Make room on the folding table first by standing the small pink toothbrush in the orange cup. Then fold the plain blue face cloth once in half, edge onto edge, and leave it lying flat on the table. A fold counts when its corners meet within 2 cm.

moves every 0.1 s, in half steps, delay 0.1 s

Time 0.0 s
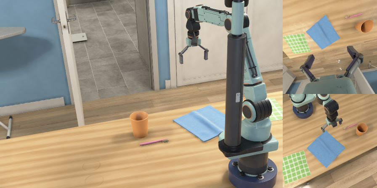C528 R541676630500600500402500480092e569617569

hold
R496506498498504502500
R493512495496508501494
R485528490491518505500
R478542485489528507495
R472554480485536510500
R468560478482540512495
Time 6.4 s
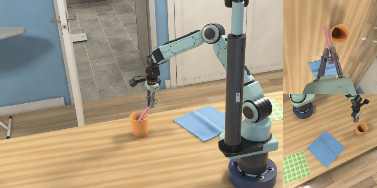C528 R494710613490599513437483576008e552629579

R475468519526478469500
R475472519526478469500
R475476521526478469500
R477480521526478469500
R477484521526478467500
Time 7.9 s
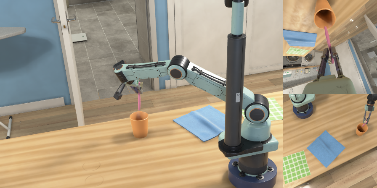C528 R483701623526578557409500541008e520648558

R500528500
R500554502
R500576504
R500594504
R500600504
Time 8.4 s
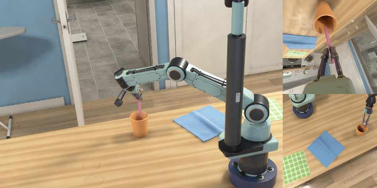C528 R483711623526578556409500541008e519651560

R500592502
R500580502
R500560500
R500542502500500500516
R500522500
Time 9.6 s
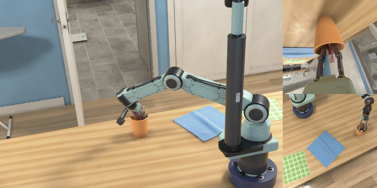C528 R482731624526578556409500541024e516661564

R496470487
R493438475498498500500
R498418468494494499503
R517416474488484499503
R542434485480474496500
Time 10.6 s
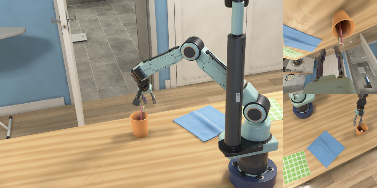C528 R495711619515588545402509515027e532635564

R572520507473464493503
R574536507472466495500
R573548509472466495500
R574562507472466495500
R572570507472466495500
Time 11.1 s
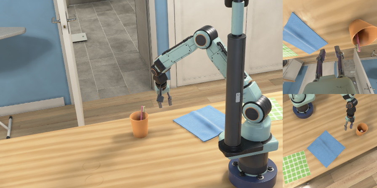C528 R511718621509595530402514486030e544628570

R572578507474466495500
R572582507474466495500
R572582507475466493500
R568576506477468493500
R554560505480474496500
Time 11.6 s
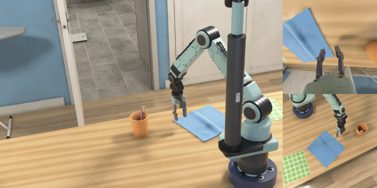C528 R527735622508599513410513459030e547632580

R538542505486482498500
R520522502492490499500
R508510501
hold
hold
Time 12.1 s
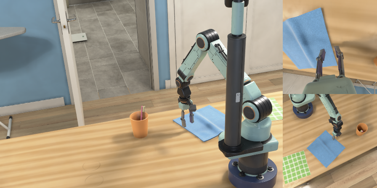C528 R533743623509599505415510448030e548637586

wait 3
R500510500
R500522498500500500497
R500536498
R499544496
R498542498
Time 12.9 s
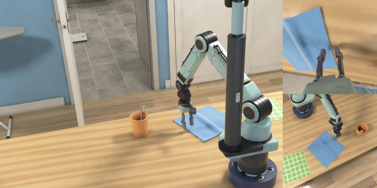C528 R533747623509599506415511448027e547639588

R500532500500500500494
R504518502
R507510505500500500493
R509508505
R511508507502500498493
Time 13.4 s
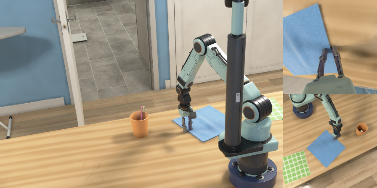C528 R533751622508600505415509448016e546642590

R511508507
R509508505500500498496
R511508505
R508508503
R510508503500500500495
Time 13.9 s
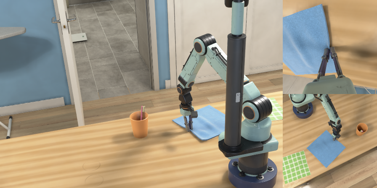C528 R535751624509599505415511448004e546642590

R510508503
hold
hold
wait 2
R499498496498500504500
R493488493493500509500
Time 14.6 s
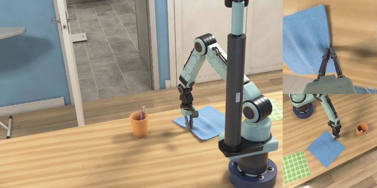C528 R535751624509599506415510448002e547642590

R495476495485500520500
R504468502480500530500
R521466513477500537500
R534468520477500539500
R541472525477500539500
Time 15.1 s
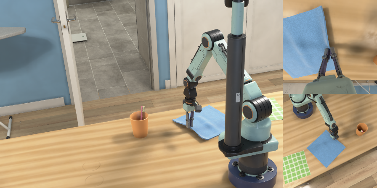C528 R536746624493600496415492448002e555639593

R545476530475500539500
R556480535475500539500
R569486543477500537500
R584498551482502528500
R594512558490500517500
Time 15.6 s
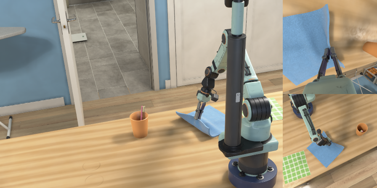C528 R547741631465591478422459452002e575643602

R597526560497500506500
R597536560502500496500
R598532558505500493500
R594524558505500493500
R579514548
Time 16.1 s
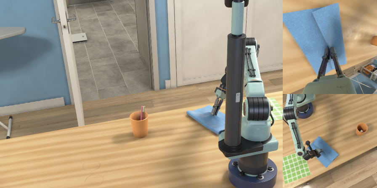C528 R567746644460588475425453454002e590656608

R558508535502500496500
R532504520
hold
hold
R500500500
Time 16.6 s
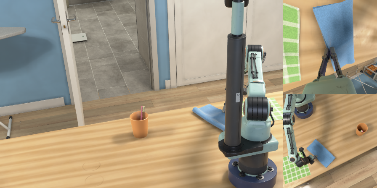C528 R579748651463590477424456453002e596663610

hold
R500500500500500500512
hold
hold
hold
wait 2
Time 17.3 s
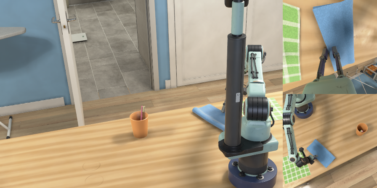C528 R579748651463590477424456453014e596663610

R500498500500500500506
R504490502
R509476505500500498515
R517450510503500494500
R521426513507500489518
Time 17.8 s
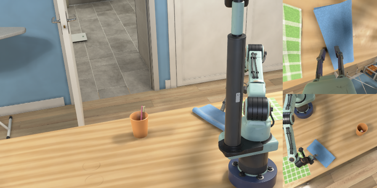C528 R580745651463590477423457453034e597662609

R523404513512500481500
R519394512515500474513
R517394510518500470500
R515402510518500470506
R511422507515500478500
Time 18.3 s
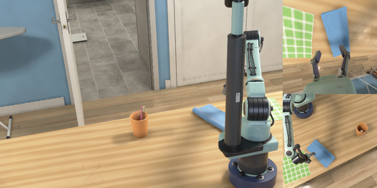C528 R585724654479597487418475449058e591646604

R507446505510500485500
R506472503505500491500
R502490500
hold
hold
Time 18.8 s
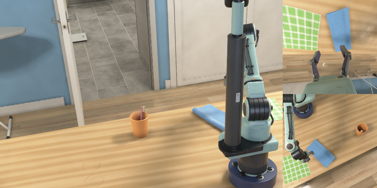C528 R586715655488599493416487448060e585638598

hold
hold
hold
hold
hold
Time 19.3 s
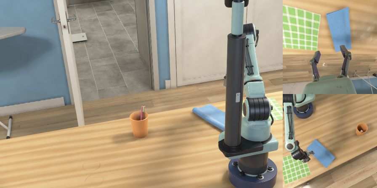C528 R586715655488599493416486448060e585638598

hold
hold
hold
hold
hold
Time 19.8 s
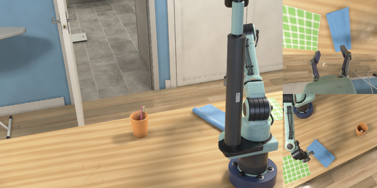C528 R586715655488599493416486448060e585638598

done
